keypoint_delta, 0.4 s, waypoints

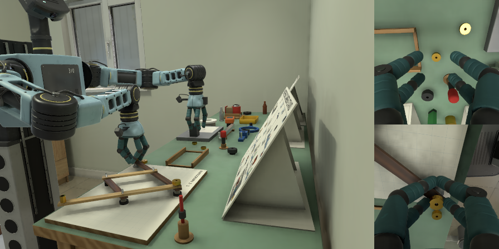R -200 289 885, 0 100 0, -97 0 25, 0, tips 19 -5 130, 19 6 130, -19 16 131, -19 -17 131. L 31 234 1118, -1 100 0, 42 0 91, 36, tips 19 26 131, 19 -26 131, -19 -26 131, -19 26 131. Base. Camera 326, -1 20 98, 100 5 0

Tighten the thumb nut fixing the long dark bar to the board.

R494501503496499493502499507t500509496i500485493m500484494r500517493 L500500500t500500500i500501500m500500500r500501501 B500500500
